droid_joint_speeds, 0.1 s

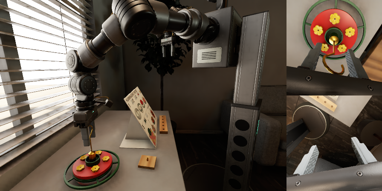R joints 131 -2 -99 107 -67 36 122, 388 27 496, 0 0 -100, 99 -15 0, 70. L joints 48 89 -82 75 -57 7 124, 281 732 149, 0 0 -100, -71 71 0, 52. Torso joints 793. Base. Camera -202 927 410, 68 -70 -20, -72 -69 -3

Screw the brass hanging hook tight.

[0.00, 0.00, 0.00, 0.00, 0.00, 0.00, 0.00, 0.36, -0.09, 0.01, 0.09, 0.00, 0.00, 0.01, 1.87, 0.53, 0.000, 0.000, 0.000, 0.00]
